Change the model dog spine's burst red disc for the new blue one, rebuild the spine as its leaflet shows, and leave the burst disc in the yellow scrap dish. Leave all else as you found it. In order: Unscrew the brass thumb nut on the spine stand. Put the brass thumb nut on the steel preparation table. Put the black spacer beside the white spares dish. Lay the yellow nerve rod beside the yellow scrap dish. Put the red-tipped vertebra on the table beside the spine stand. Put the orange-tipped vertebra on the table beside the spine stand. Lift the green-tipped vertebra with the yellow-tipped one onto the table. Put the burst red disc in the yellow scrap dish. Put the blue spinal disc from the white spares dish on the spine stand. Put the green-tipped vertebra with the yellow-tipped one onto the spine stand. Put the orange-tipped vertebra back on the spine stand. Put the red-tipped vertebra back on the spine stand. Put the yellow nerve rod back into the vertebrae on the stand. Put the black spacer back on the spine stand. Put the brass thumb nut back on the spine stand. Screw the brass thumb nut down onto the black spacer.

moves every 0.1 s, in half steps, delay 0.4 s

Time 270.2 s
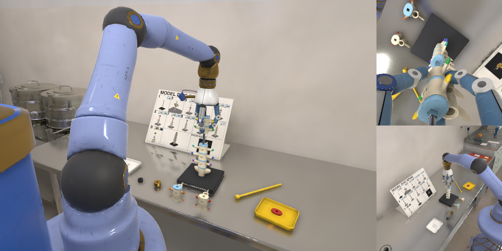C520 R519573450500600499535501594026t500472648i513510648m484509648e465493394

hold
hold
hold
R501500498508500497500
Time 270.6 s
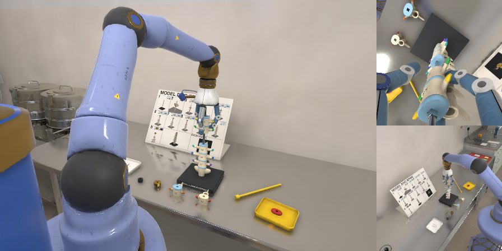C520 R519573450500600499535501594034t500460649i513510648m484509648e465493394

R499502497516500494500
R500500496524500491500
R500500496528500490500
R498500495531500489500
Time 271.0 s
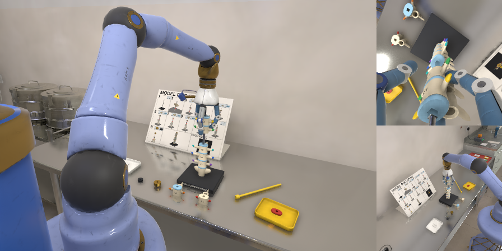C520 R519573450500600499535501594036t500457649i513510648m484509648e465493394

R498502495532500488500
R498502495532500486500
R498502495533500488500
R497504497531500489500
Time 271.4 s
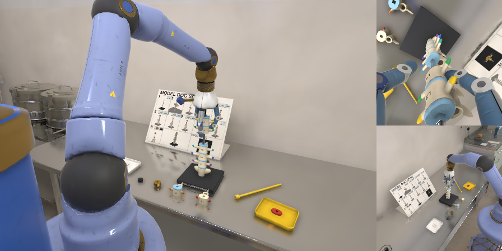C520 R519574450507598519534480592036t500457649i513510648m484508648e462485383

R497506497529500489500
R499510497522500490500
R499512497516500494500
R501508498508500497500
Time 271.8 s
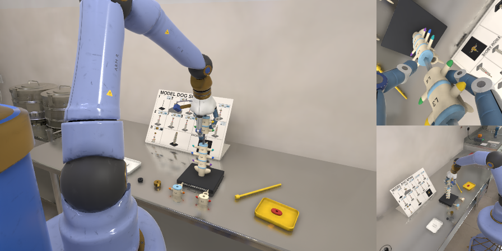C520 R519575450514591539532459586036t500457649i513510648m484508648e462480374

hold
hold
R498510499503500499500
R496520498
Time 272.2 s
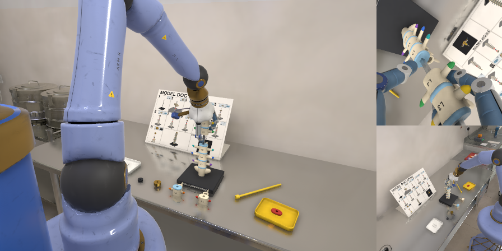C520 R519577450519584551529446579036t500457649i513509648m484507648e465477367

R499524497503500499500
R499524497
R499524497
R499524497
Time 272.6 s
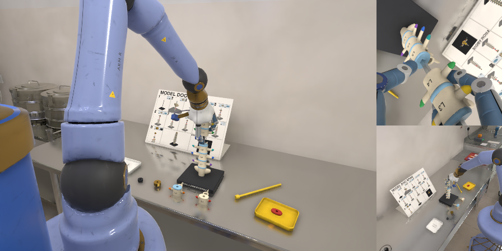C520 R519578450519583552529445578036t500457649i513509648m484507648e466477367

R499520497
R499516497
R499512497
R499508497
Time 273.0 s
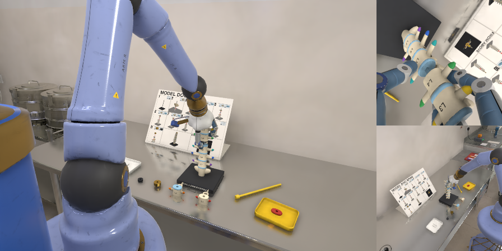C520 R519583450520583552529444578036t500457649i513510648m484508648e468478369

hold
hold
hold
Rt500497500i497499499m503499499
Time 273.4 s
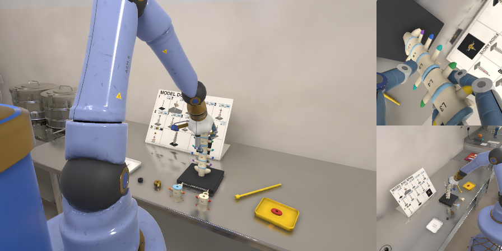C520 R519587450520583552529444578036t500457649i513510648m484508648e470478370

Rt500501500i500499500m501500500
Rt500499500i501500500m499500500
Rt500499500i501501500m499501500
Rt500497500i502501500m498501500
Rt500497500i502501500m497501500
Rt500495499i511505499m489506499
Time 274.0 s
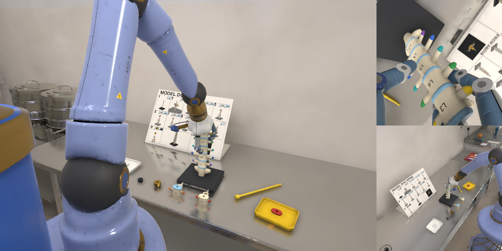C520 R519587449519583552529444578039t500456649i515511648m483509648e470479370

Rt500493498i522510497m479512498
Rt500497498i519508498m485510499
Rt500501498i511505499m492506499
Rt500504499i503501500m499501500
Rt500505500
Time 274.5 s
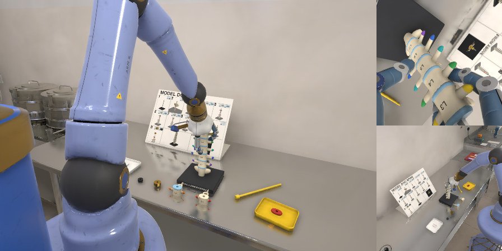C520 R519587449519583553529444578052t500451649i521514648m476513648e470479370

Rt500505500
Rt500505500
Rt500505500
R500496500t500504500
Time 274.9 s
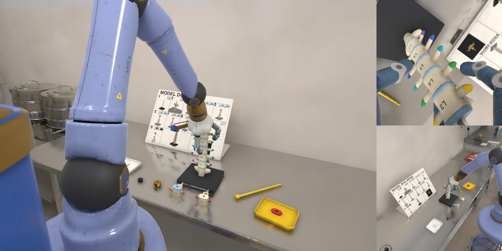C520 R519587449519583553529444578071t500452646i535521646m465520647e470478370

R500490500
R500484500
R500478500
R500470500
